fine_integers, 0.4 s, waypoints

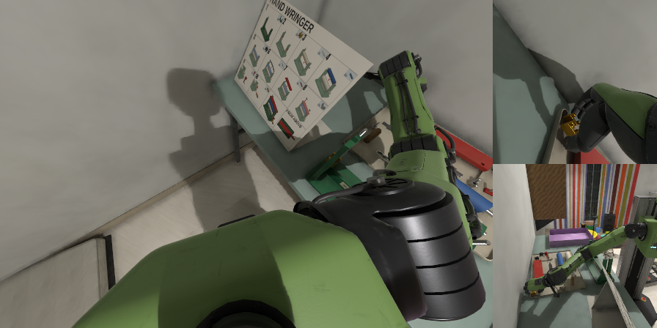R 400 -731 25, -35 -31 -88, 30 -93 21, 42, tips 15 19 124, 21 76 125, 4 76 125, -12 77 122. Base. Camera 109 -18 491, 42 -13 -90, -29 -96 0
39968,-73082,2495,27889,3632,-5838,4215,1456,1866,12444,2116,7589,12524,429,7572,12521,-1250,7744,12204,0,0,0

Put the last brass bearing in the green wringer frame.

39968,-73082,2295,27896,3555,-5990,3831,1551,2152,12436,2117,7231,12524,429,7177,12521,-1250,7244,12204,9,0,2
